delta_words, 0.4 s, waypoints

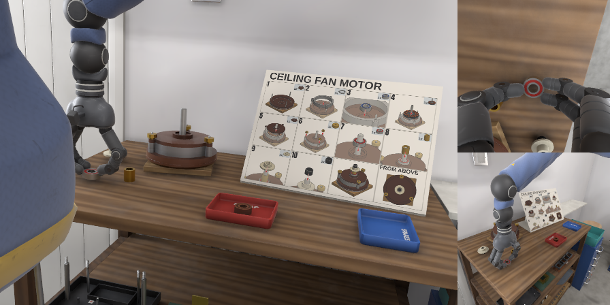R -294 328 957, 0 100 0, -97 0 24, 28, tips 0 -28 159, 15 23 160, -15 23 160. Base. Camera 350, 2 26 96, 100 -7 0

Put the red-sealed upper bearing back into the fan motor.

R right 87 up 117 away 74 tipaway 0 close 14t500507497i500494497m500494497 B500500500
